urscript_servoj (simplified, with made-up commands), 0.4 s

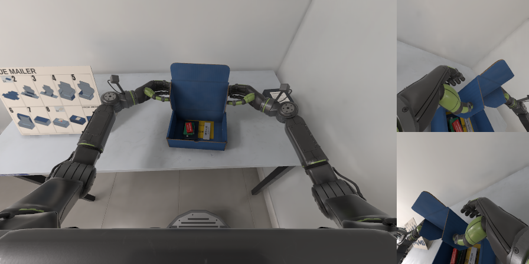R joints 26 30 -19 82 102 -42 17, 580 -128 984, 3 98 -18, 100 -3 0, 59, tips 15 10 124, 21 84 126, 4 84 125, -13 85 122, -28 87 109. L joints 36 25 -19 65 107 -56 6, 600 122 984, -13 -98 -18, -99 13 1, 60, tips 15 -10 124, 21 -84 126, 4 -84 125, -13 -85 121, -28 -87 109. Torso joints 462. Base. Head 0 55. Camera 96 0 1419, 57 0 -82, 0 -100 0
right: servoj([0.4539, 0.5193, -0.3366, 1.4297, 1.7797, -0.7272, 0.2983])
right: rq_move(98)
right: set_thumb([0.015, 0.010, 0.124])
right: set_index([0.021, 0.084, 0.126])
right: set_middle([0.004, 0.084, 0.125])
right: set_ring([-0.013, 0.085, 0.122])
right: set_little([-0.028, 0.087, 0.109])
left: servoj([0.6282, 0.4298, -0.3317, 1.1368, 1.8710, -0.9825, 0.1075])
left: rq_move(97)
left: set_thumb([0.015, -0.010, 0.124])
left: set_index([0.021, -0.084, 0.126])
left: set_middle([0.004, -0.084, 0.125])
left: set_ring([-0.013, -0.085, 0.121])
left: set_little([-0.028, -0.087, 0.109])
set_torso([0.462])
set_base([0.000, 0.000, 0.0000])
set_head([0.0003, 0.9615])

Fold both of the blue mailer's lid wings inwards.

right: servoj([0.4718, 0.4923, -0.3574, 1.4182, 1.7660, -0.7273, 0.2961])
right: rq_move(95)
right: set_thumb([0.015, 0.009, 0.124])
right: set_index([0.021, 0.084, 0.125])
left: servoj([0.6360, 0.4026, -0.3466, 1.1386, 1.8566, -0.9761, 0.1059])
left: rq_move(95)
left: set_thumb([0.015, -0.009, 0.124])
left: set_index([0.022, -0.084, 0.126])
left: set_ring([-0.013, -0.086, 0.121])
